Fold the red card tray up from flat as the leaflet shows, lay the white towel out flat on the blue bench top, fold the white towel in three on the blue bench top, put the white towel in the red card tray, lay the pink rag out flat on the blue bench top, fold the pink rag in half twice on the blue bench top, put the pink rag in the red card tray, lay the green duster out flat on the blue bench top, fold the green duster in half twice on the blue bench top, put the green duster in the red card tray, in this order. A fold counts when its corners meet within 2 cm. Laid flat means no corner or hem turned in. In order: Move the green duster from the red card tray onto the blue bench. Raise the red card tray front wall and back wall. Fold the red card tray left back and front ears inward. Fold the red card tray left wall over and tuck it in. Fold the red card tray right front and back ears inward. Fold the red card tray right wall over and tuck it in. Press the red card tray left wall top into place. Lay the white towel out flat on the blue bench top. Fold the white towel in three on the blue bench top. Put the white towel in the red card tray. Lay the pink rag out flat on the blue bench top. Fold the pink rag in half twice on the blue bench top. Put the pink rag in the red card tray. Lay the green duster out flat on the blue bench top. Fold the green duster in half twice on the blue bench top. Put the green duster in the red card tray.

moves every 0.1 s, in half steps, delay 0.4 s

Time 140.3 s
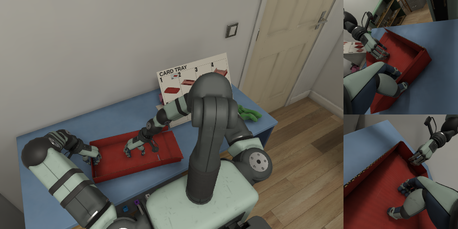C545 R458726405500600500401500489047t511509604i517567605m503569605r490570602e539636414 L412722389482598495407482469001t513466602i517452604m503452603r490452602e417626336

R502488493499498502500t502500500m500501500 L500506498504500484500
R500476494499498504500t501497500i500504500m500503500r500503500 L498504499506500482500
R500468494501498504500t501498500i500502500m500502500r500501500 L497500497504500484500
R502468491500496502500t500496500i500504500m500504500r500504500 L500500498504500491500
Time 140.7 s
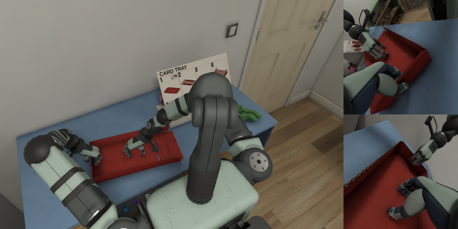C545 R459726405500600500401500488047t511509604i517568605m503569605r490570602e540636414 L412722390484599495406483469001t514466602i518453604m503452603r490452602e417626336

R498470490499496502500t500499500i500501500m500501500r500501500 Li499513495m501506497r500504498
R481472480499494504500t500496500i500504500m500504500r500504500
R465476468498490507500t500499500i500501500m500501500r500501500
R455478460498488507500t500495500i500504500m500504500r500504500
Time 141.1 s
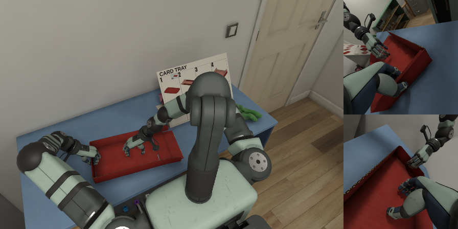C545 R458720404498600500401498487051t513507604i517571605m503572605r489572602e542632414 L412722389494600498405494469001t513464602i518451604m503451603r490451602e413630332

R452478456500490508500t500499500i500501500m500501500r500501500
R454478458500490508500t500495500i500504500m500504500r500504500
R455476460498488507500t500499500i500501500m500501500r500501500
R455478460498488507500t500495500i500505500m500505500r500504500
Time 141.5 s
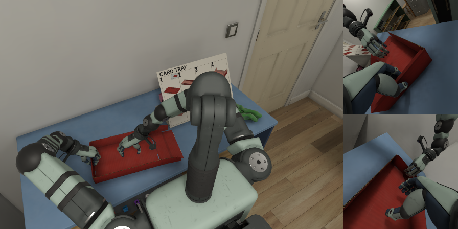C545 R451715397493600498402493480057t512505605i517574605m503574605r489575602e538630412 L412722389494600498405494469001t513465602i518451604m504451603r490451602e413630332

R453482460498490507500t500493500i500507500m500507500r500507500e464512486
R458492463499494504500t500490499i500510499m500510500r500509500
R466504469t500491498i500508499m500509500r500508500
R468508473i500505499r500506499
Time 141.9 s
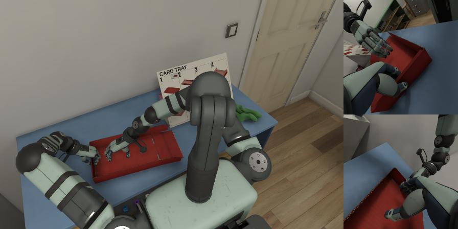C545 R440710388488599496405488472064t512501605i518578605m503578605r489578602e530630408 L412722389494600498405494469001t513465602i518451604m504451603r490451602e413630332

R471508474
R483504484i500501500
R497500495r500501500
hold
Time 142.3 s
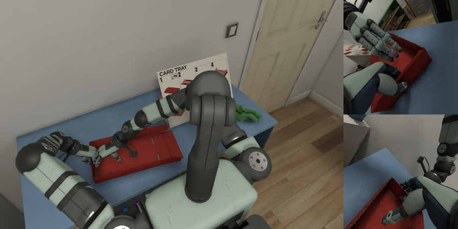C545 R431710381487599496406486469080t512491603i518588604m503588605r489588602e522632404 L412722389494600498405494469001t513465602i518451604m504451603r490451602e413629332

hold
hold
hold
hold
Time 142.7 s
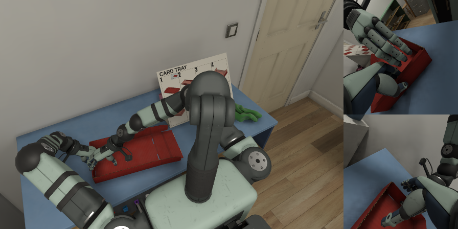C545 R429711379487599496406486470080t512489603i518590604m503589605r489590602e520633403 L412722389494600498405494469001t513465602i518451604m504451603r490451602e413629332

hold
R504498501
hold
R502498500
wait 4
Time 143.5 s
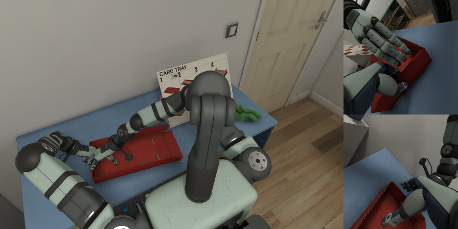C545 R429710379487599496406486470080t512489603i518589604m503589605r489590602e520633403 L412722389494600498405494469001t513465602i517451604m504451603r490451602e413629332

Lt502481491i498512495m500507497r500505498
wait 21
Lt502481491r501506497
hold
hold
hold
hold
hold
hold
hold
hold
hold
hold
hold
R502506500 Lt501484493i501511496r501504498
R502514500 Lt500488496i501508498m500506498
R502516500 Lt500490496i501507498m500505498r500503498
R500514500 Lt500491497i500505499m500504498
R502512500 Lt500491497i500504499m501503498r500502499
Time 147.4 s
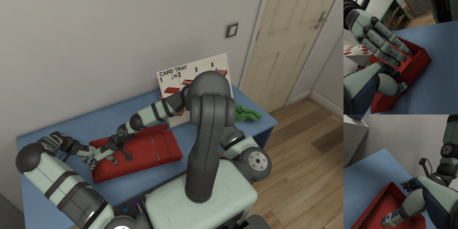C545 R429711379487599496406486470080t512489603i518589604m503589605r489590602e520633403 L412722389494600498405494470001t513465602i517452604m503451603r490452601e413629332

R502508500 L501504498499498502500i499503499r500501499
R502506500 Li499504499
R502508500 L502504500499500504500m500504499
R501508498 L504504499499500504500r500501500
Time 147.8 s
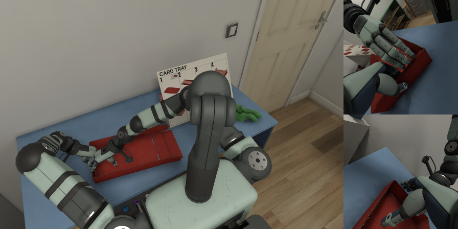C545 R429714379487599496406486470080t512489603i518589604m503589605r489590602e519636403 L412721389494600498405494470002t513466603i518451605m503452603r490452601e413629332

R501510498m501500501 Lr501500500
R502512500 L504506499499500502500t501492497
Lr500501500
R504508501i500498501 L504506499499500502500m500503499r499500500
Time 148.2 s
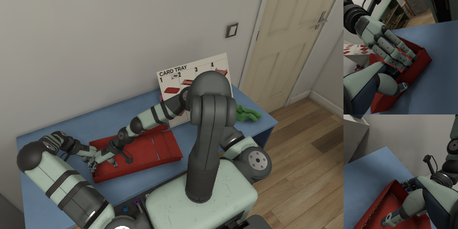C545 R429715379486599496406485470080t512489603i518590604m503590604r489590602e519636403 L412722389492600498405491469002t513466603i518451605m503451603r489451601e414628333

Rm500497501 Lr499499501
Ri500497501m500496501
hold
Ri500496501m500495501
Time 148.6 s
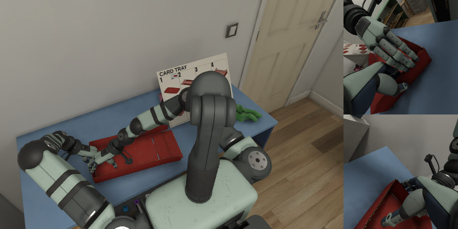C545 R428716379485599496406485469080t512489603i518591604m504592605r489591602e518637403 L412722389490599497405490469002t513466603i518452605m503452603r490451601e414628334

hold
Ri500496502m499495501
Rm499495501r501499501
Ri500495502m499494501
hold
Rm500494501
Rm500494501
Rr500499500
Ri500495501m500494501
Ri500495502
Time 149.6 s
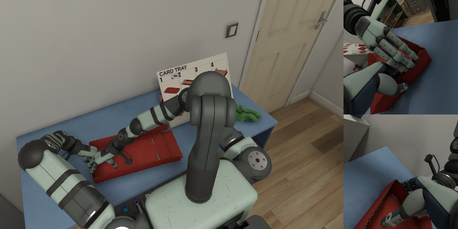C545 R428716379485599495406485469080t512489603i518590604m503591605r490590603e518637403 L412722389490599497405489469002t513466603i518452605m503452603r489450602e415628334

Rr499499500
R508504500501500496500i500495502
R506486500504500484500m500493502
R504466501508500475500
R504470501505500480500
R506486499502500491500i500501500m500500499r500501500
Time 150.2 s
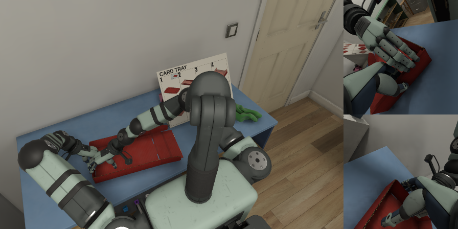C545 R428716379486599496406485469080t512489603i518590604m503590605r489590602e518637403 L412722389490599497405489469002t513466603i518452605m503452603r489450602e415628334

R506500500i500504499m500504499
R504506499m500505499
R504510499
R504508499m500502499e500514506
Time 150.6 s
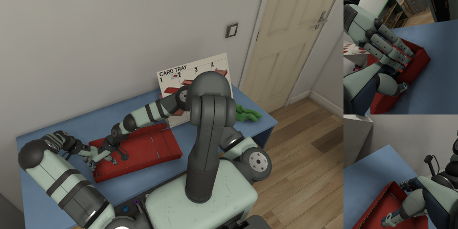C545 R429711379498600499405498469080t512489603i518585606m503584607r489589602e516631398 L412722390490599497405490470002t513466603i518451605m503452603r489450602e415628334

R504508499
R504508499m500501500
R502510500
R502512500
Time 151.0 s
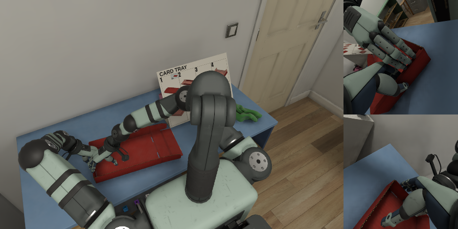C545 R429713379498600499405498469080t512489603i518589604m503589605r489590602e516632398 L412722390490599497405489470002t513466603i518451605m503452603r489450602e415628334

hold
R504508501
Rr501500500
Rm500498501
